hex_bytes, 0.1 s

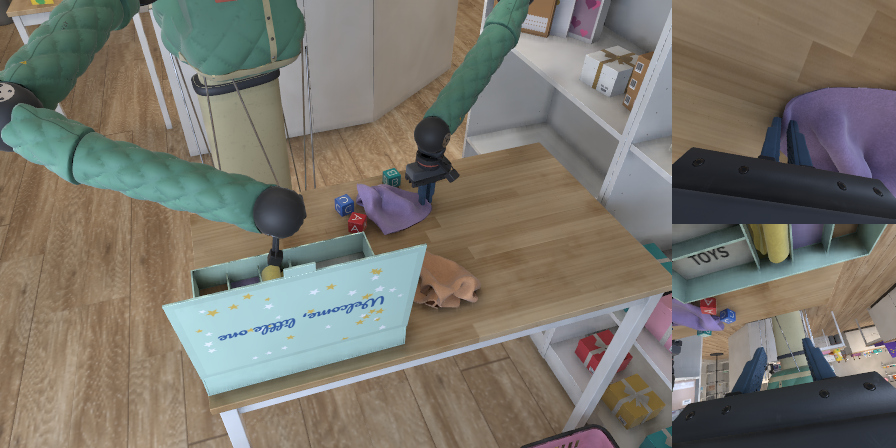R -165 723 812, -21 64 74, -96 -1 -27, 50. L 204 947 1098, -1 100 0, -93 -1 -37, 10. Base. Camera 962, -3 68 73, 100 4 0

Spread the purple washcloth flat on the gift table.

8008008008008008008B27FA808802811809802F3C800800800
